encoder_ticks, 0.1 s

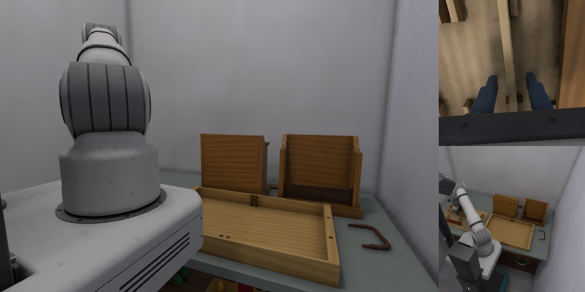R joints -54 58 86 0 36 139, 420 491 41, 0 1 -100, 100 8 0, 38. Torso joints 610. Base. Camera -180 -320 343, 88 46 -15, 46 -89 -1
1437,2705,3028,2051,2456,3630,38,610,0,0,2048

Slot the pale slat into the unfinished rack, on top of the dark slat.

1437,2706,3027,2051,2456,3630,0,610,0,0,2048
